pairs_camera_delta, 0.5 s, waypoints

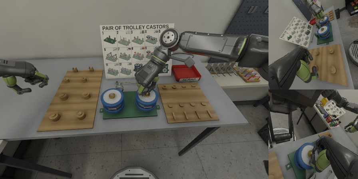R 53 15 493, 0 67 74, -80 44 -41, 2, tips 18 34 106, 19 58 108, 6 45 65, -10 41 58, -22 41 53. L -368 0 431, 0 66 75, -83 42 -36, 13, tips 18 -27 106, 17 -67 107, 6 -44 75, -10 -40 66, -22 -39 59. Base. Head 0 48. Camera 489, 0 -67 -75

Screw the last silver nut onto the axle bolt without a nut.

R: position x=+2 y=+0 z=+2 rotation rx=-0.2 ry=+15.5 rz=+17.1 grip=-2 thumb thumb_x=+0 thumb_y=+5 thumb_z=-2 index index_x=+1 index_y=-6 index_z=-4 middle middle_x=+0 middle_y=+0 middle_z=-1 ring ring_x=+0 ring_y=+0 ring_z=+0 little little_x=+0 little_y=+0 little_z=-1 | L: position x=+0 y=+0 z=+0 rotation rx=+0.1 ry=-0.4 rz=-0.7 grip=+1 thumb thumb_x=+0 thumb_y=+1 thumb_z=+1 index index_x=-1 index_y=+0 index_z=+0 middle middle_x=+0 middle_y=+0 middle_z=+1 ring ring_x=+0 ring_y=+0 ring_z=+0 little little_x=+0 little_y=+0 little_z=+0 | base forward=+0 left=+0 turn_left=+0.0 | head pan=+0.2 tilt=-0.1
